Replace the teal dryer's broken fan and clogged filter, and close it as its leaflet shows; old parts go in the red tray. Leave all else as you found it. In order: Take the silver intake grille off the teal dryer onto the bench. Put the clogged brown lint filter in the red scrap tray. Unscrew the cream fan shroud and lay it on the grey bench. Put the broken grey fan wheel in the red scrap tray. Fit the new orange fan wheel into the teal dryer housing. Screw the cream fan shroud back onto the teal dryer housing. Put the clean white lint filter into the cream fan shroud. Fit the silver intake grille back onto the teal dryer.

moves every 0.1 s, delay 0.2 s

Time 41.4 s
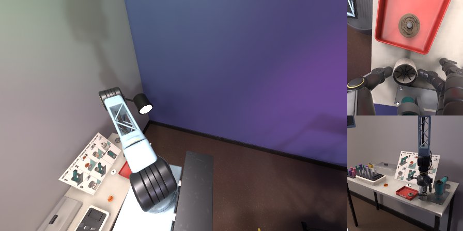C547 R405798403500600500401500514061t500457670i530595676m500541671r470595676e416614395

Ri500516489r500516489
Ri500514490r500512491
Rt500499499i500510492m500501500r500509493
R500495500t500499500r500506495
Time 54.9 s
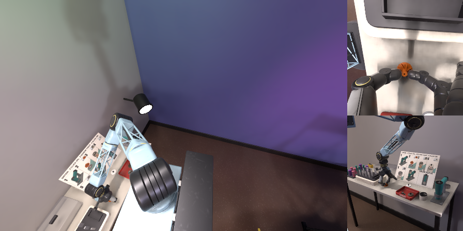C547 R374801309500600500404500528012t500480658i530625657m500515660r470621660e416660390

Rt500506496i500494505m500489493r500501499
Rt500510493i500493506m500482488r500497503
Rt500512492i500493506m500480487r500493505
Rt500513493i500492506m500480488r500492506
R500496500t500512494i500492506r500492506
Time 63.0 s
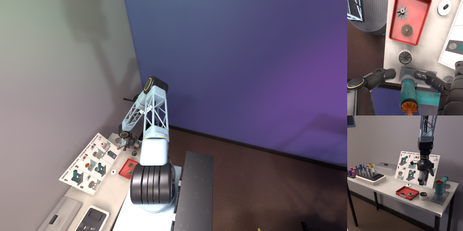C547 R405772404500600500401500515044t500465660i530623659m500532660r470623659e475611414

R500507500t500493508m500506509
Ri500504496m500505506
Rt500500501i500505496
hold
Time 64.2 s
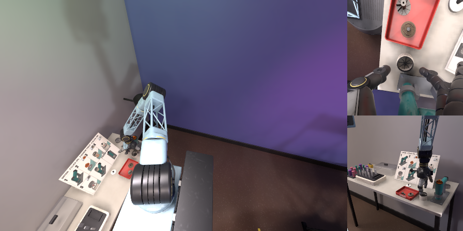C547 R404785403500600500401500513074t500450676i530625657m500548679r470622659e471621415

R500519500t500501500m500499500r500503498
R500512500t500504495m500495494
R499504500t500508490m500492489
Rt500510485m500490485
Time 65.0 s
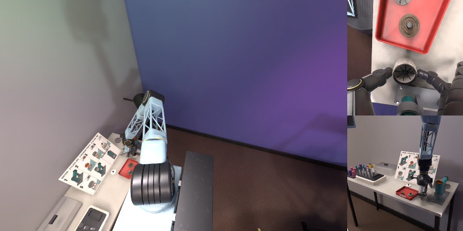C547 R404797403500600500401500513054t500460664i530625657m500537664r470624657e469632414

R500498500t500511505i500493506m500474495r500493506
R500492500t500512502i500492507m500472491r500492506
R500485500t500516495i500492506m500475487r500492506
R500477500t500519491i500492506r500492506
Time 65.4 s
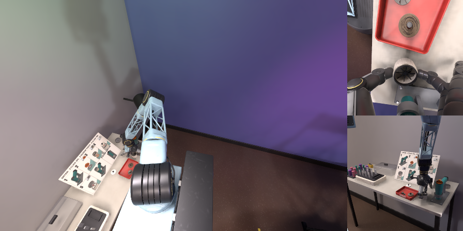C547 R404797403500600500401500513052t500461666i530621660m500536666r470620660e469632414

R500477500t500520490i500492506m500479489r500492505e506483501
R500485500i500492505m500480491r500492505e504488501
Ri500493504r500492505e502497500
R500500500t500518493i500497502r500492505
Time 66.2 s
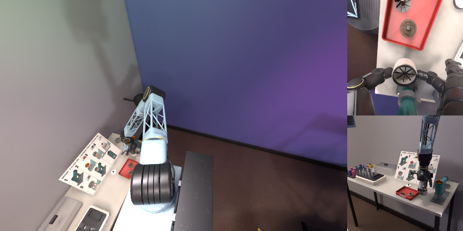C547 R404789403500600500401500513051t500461665i530606671m500535663r470602673e471625415

R500466500500465500500i500498501r500497501e498465498
R501465500500461500500i500496502e498464497
R500466500500459500500e500466497
R500467500500459499500e500467496
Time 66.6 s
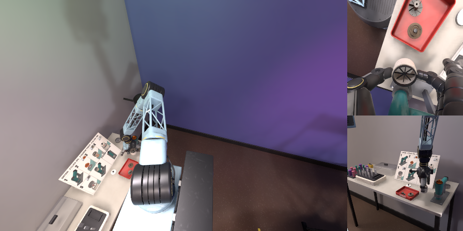C547 R405780404500600500401500485051t500461665i530601674m500535663r470596676e470616414

R500467500500459499500e501468495
R500467500499459499500i500498501m500478492e504469495
R500467500499460500500e507472495
R500469502499461500500e508474495
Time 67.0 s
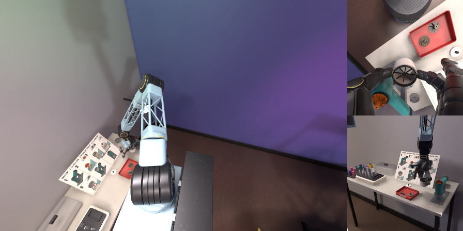C547 R405767403500600501426500433051t500461665i530598675m500535663r470594676e470602413

R500471506500462500500e510477495
R500473509500463499500e511481496
R500480515500465499500e517493499
R501488522500466500500e521504502
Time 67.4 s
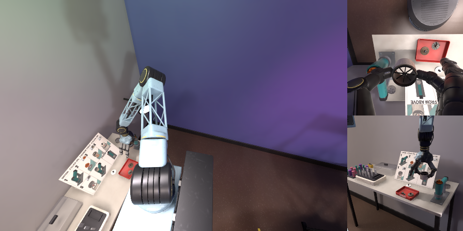C547 R405755404499600500472500404051t500461665i530597676m500535663r470594676e473592411

R501494525500467500500e520509503
R501496527500467500500e516510503
R500498526500466500500e513511503
R501500527500466500500e513511503
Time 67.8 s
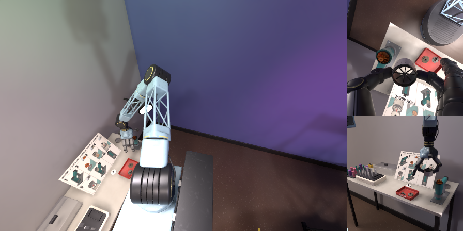C547 R405748412500600500520500402051t500461665i530597676m500535663r470594676e480591411

R501502527500466500500e512513503
R501504528500466500500e520526505
R501507525500468500500t500518493m500478493e523530505
R501511517501478501500e513525504
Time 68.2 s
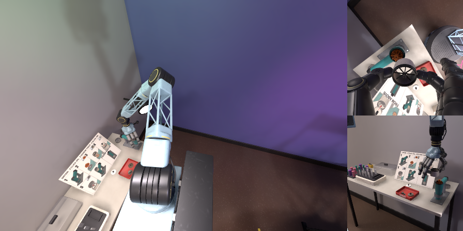C547 R405748423500600500563499422051t500461665i530597676m500535663r470594676e485596412

R500514508501488501500e501517503
R498511502
R499506500
hold
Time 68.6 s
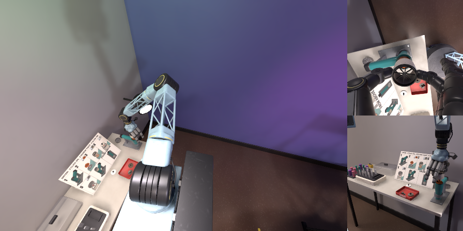C547 R405752430500600499585500447051t500461664i530597676m500535663r470594676e491606414

hold
R500500500
hold
R500500500
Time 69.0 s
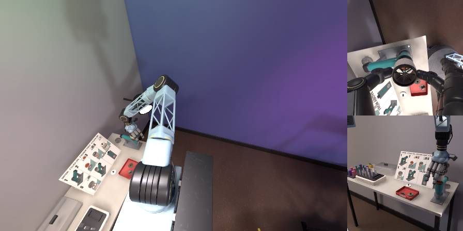C547 R405754431500600500585500448051t500461664i530597676m500535663r470594676e490608414

R499505499
R499513499
R499518499
R500517500e495515502
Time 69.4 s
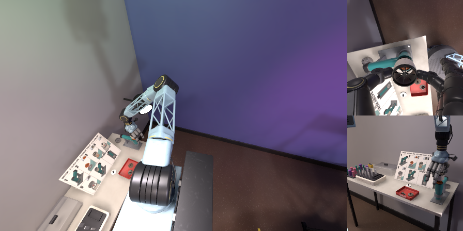C547 R405755431500600500585500448051t500461664i530597676m500535663r470594676e490608414

R500511500500507500500e498510501
R500504500500517500500e499502500
R499501499500529500500e485487499
R499501499500539500500e466468496
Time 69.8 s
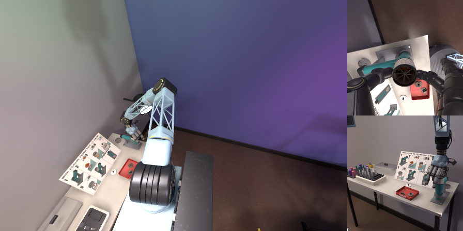C547 R405761431500600500584500445051t500461664i530597676m500535663r470594676e489613415

R500501499501545500500m500479494e448456492
R500501498501547500500e440456488
R500500499500548500500e443464486
R500500500500549500500
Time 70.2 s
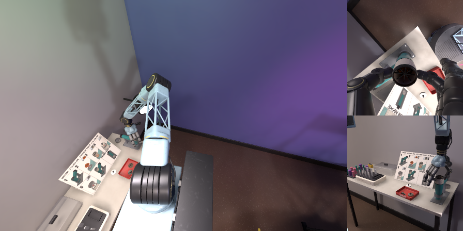C547 R405761431500600500548500412051t500461664i530597676m500535662r470594676e477602413

R500500500500550499500
R500501500501550499500
R500501500501551499500
R500501499501552500500
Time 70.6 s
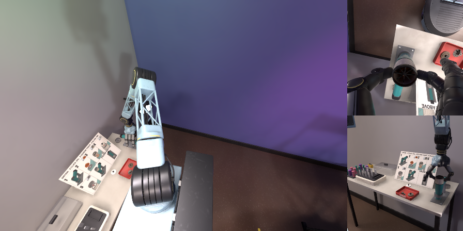C547 R405761431499600499481499402051t500461664i530597676m500535663r470594676e460591409

R501501500500555500500
R501501500500558500500
R501501499500559499500
R500501499500559499500
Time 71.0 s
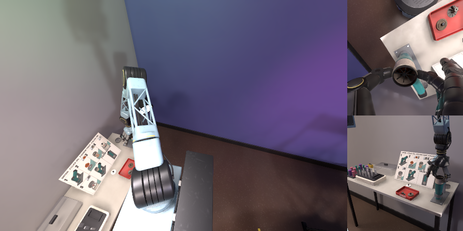C547 R405761431499600500419499441051t500461664i530597676m500535663r470594676e449587405

R500501499500559499500e475496489
R501501499500559499500
R501501499500558499500
R501501499500558499500
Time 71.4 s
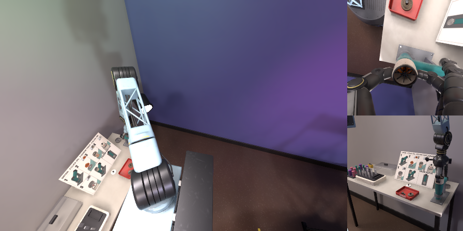C547 R405761431499600500402499520051t500461664i530597676m500535663r470594676e438585400

R501501499499559500500
R501501499499559500500
R501501499499559500500
R501501499499558499500
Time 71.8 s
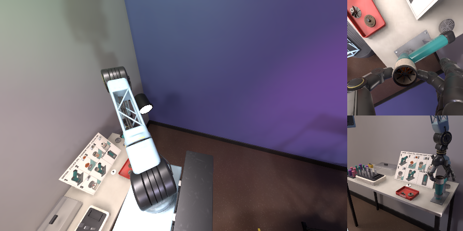C547 R405761431499600501449499586051t500462664i530597676m500536663r470594676e430584396

R501501498499558499500
R501501498499559500500
R501501498500559500500
R501501498500559500500t500516494m500480496
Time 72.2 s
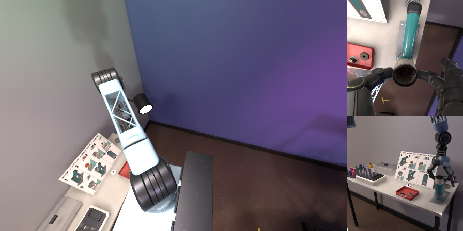C547 R405761431500600500529500596051t500462664i530597676m500536663r470594676e421584391

R500501498500558500500t500513495m500484497
R500501498499558500500t500511496m500486497
R500501498499559500500t500510496m500487497
R500501498500559501500m500488497
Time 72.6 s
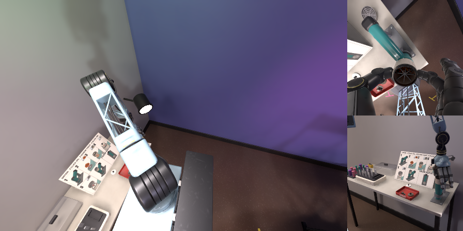C547 R405761431500600501590499543051t500461664i530597676m500536663r470594676e412585385

R500501498500556501500t500509497e481509487
R500501498500553500500t500507498m500490498
R500501499500539500500t500503499m500496500
R499501499500522500500t500501500m500500501
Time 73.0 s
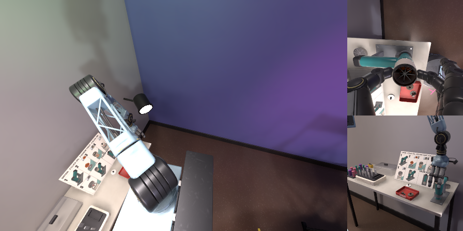C547 R405761431500600500593500463052t500461665i530597676m500535663r470594676e402589378

R500501499500508500500t500500501m500501502
Rt500500502
Rt500499503m500501503
Rt500498505m500502505
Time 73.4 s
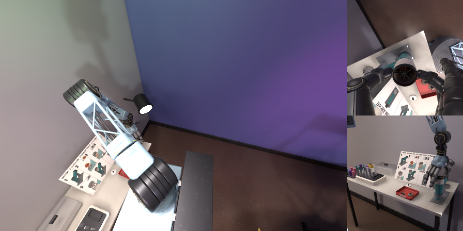C547 R405761431500600500572500430054t500460665i530597676m500537664r470594676e397591374

Rt500493508i500507497m500506510r500507497
R500500500t500491509i500516491m500508511r500516491
Rt500494506i500516490m500507508r500517491
Ri500512492r500516490
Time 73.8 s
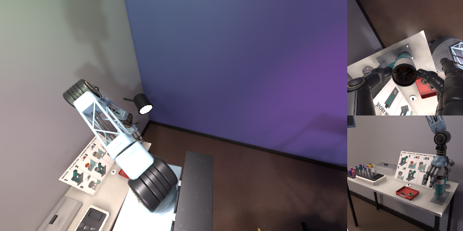C547 R405761431500600500572500431061t500456670i530598676m500540670r470595676e397591374

Ri500511492r500514490
Ri500512491r500512490
Ri500509492r500509493
R500500500500491500500r500506496
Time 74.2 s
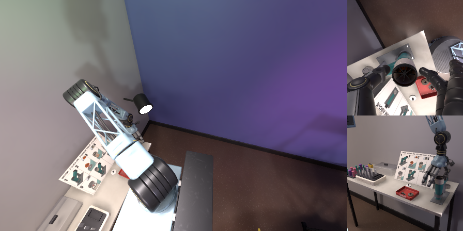C547 R405761431500600500572500431075t500449677i530615665m500548678r470615665e397591374

R500500500500480500500i500505496
R500500500500465500500i500503497
R500500500500454501500
R500500500500447501500i500505496r500501499
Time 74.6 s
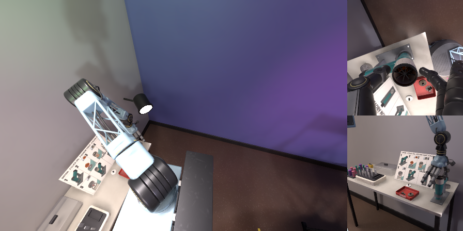C547 R405761431501600500580499441074t500450676i530620661m500548678r470625657e398591375

R501499500500443500500i500505496r500502498e527490519
R500499500500441500500
R500499500500441500500
R500500499499442500500
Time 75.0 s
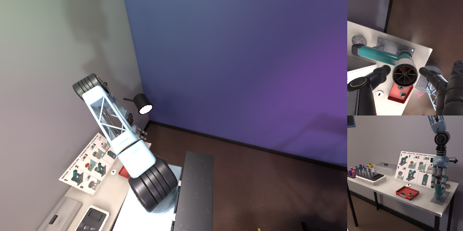C547 R405761431500600500600500507074t500450676i530622660m500548678r470623659e407587382

R500500500500442500500
R500500500500442500500
R500500500500442500500
R500500500499442500500
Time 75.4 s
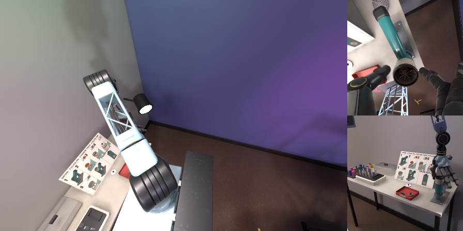C547 R405761431501600500561499579074t500450676i530625657m500548678r470623659e416585388

R501500500499441500500
R501500500499441500500
R500499499500442501500
R500499499500442500500
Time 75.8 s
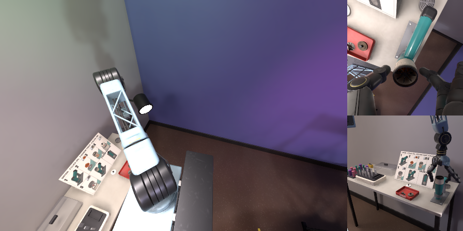C547 R405761431501600500483500599074t500450676i530625657m500548678r470623659e424584393

R500500500500442500500
R500500500500442500500
R500500500499442500500
R501500500500442500500
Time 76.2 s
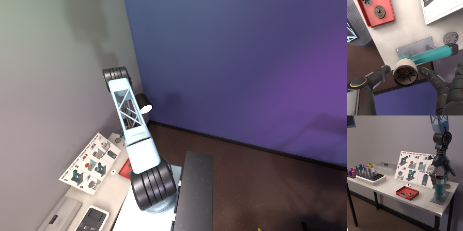C547 R405761431500600500416500554074t500450676i530625657m500548678r470623659e433584397

R501500500500442500500e529508514
R500500500500442500500
R500500500500443500500
R500500500500445500500
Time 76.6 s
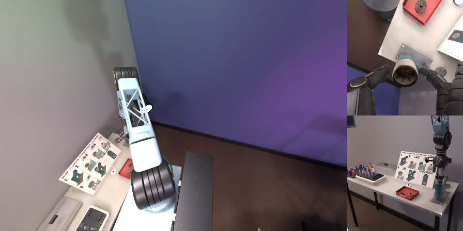C547 R405761431500600500403500474074t500450676i530625657m500548678r470623659e443586402

R500500499500448500500
R500500500500449500500
R500501500499450500500
R500500500499451500500
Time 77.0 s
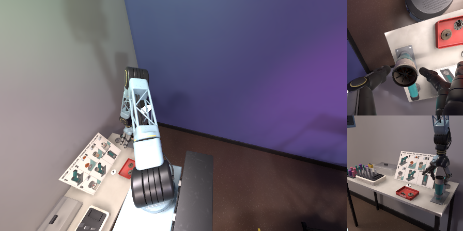C547 R405761431500600500450501413074t500450676i530625657m500548678r470623659e454589407

R500500500500452501500e523511507
R500500499500453501500e525513507
R500500499500454500500e526515507
R500500500500454500500e533520508
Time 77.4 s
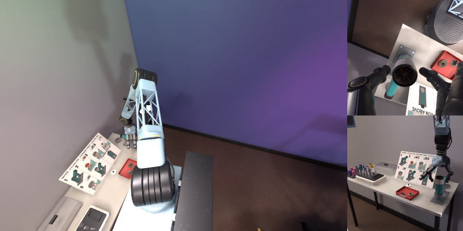C547 R405761431500600500518500402074t500450676i530625657m500548678r470623659e463594410

R500501499500454500500t500501500m500499500r500502498e543530509
R500500500500465501500t500504495m500495495e537528507
R500500500500480501500t500508489m500492489
Rt500510485m500490485
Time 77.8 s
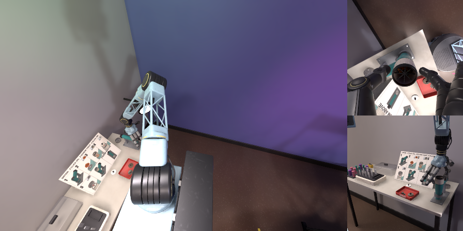C547 R405761431501600500574499433074t500450676i530625657m500547678r470623659e477603413

R499501499500498500500t500511485m500490486
Rt500510490m500497497
Rt500509499i500498501m500494501r500502498
Rt500508505i500495504m500484499r500499501
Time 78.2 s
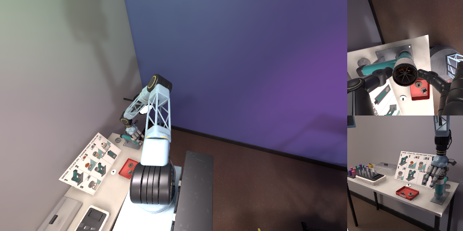C547 R405761431500600500586500448055t500460664i530625657m500538665r470622660e482606414

R501498500501505500500t500513504i500493506m500474493r500495504
R501499500501515500500t500514501i500492506m500473491r500492506e500499500
R501500500500527500500t500516495i500492506m500474488r500491507e490490498
R501501500499538500500t500517493i500492506r500492506e467475494
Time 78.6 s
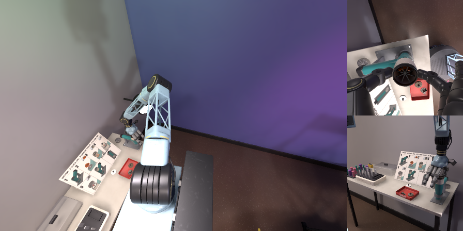C547 R405761431500600500585500447053t500461666i530621660m500537666r470620661e481606414

R501501500499545499500i500492505r500492505e448465489
R501500501500549499500i500492505r500495503e451470488
R501499501500550499500i500492505m500476489r500496502
R502499500499550500500i500492505r500494503
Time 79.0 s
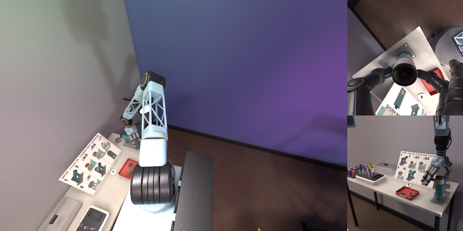C547 R405762430499600500551500414052t500460666i530611667m500535665r470610669e470598412

R502499500499550500500i500492505
R502499500499551499500i500492504r500494503
R502499499499553499500r500494503
R502499499499555500500
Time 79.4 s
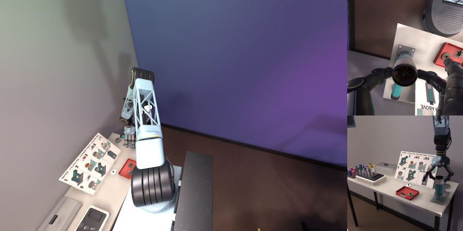C547 R405762430499600500484500401052t500460666i530602673m500536665r470603673e457591408

R502499499500557500500i500497501r500495502
R502499498500558500500
R502499498500558500500
R501499497499558500500
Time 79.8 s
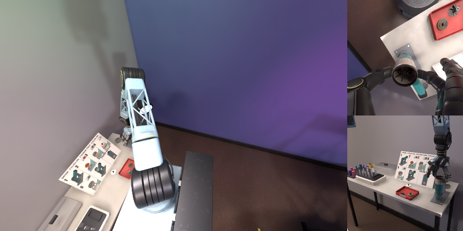C547 R405762431500600500420500440052t500461665i530596676m500536665r470597675e446588404

R501499497499559500500
R501499497500559500500
R500499497500558500500
R500499497500558500500
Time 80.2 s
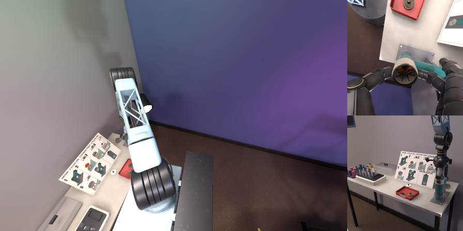C547 R405762431500600500402500518052t500461665i530595676m500536665r470595676e437586399

R500499497500558500500
R499499497500559500500
R499499497500559500500
R498499498500558500500
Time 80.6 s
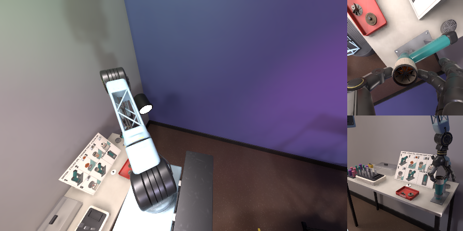C547 R405762431500600500446500584052t500461665i530595676m500536665r470595676e428585395

R498499498501558500500e480500488
R498499499501558500500
R498499499500558500500
R498499499500558500500
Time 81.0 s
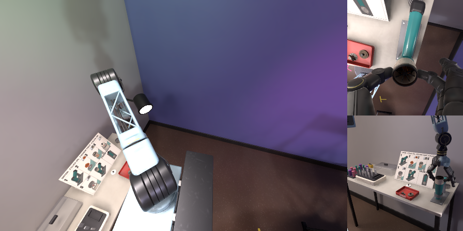C547 R405762431500600500524500597052t500461665i530595676m500536665r470595676e420585391

R498499500500559499500
R498499500501559499500
R498499500501558500500
R499499501501556500500e479505484
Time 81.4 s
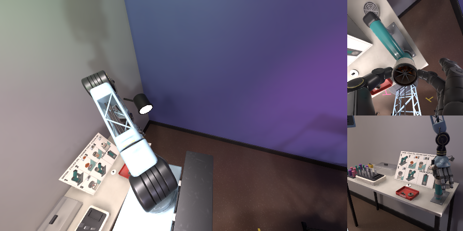C547 R405762431500600499588500548052t500461666i530595676m500536665r470595676e412586385

R499499501500547500500
R500499501500537499500
R500499501500531499500e487505490
R500499501500529500500
